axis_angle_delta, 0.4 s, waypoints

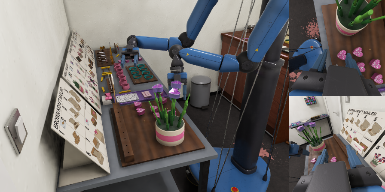R 593 -235 260, 42 86 -29, 90 -44 0, 57. L 430 3 127, 18 38 -91, 88 -47 -2, 57. Base. Camera 899 829 660, -30 -83 -48, -93 37 -6

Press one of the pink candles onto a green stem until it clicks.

left position: 1.6 -4.4 -3.3; rotation: 0.37 -0.18 0.91 20.2
base: 0.0 0.0 0.0
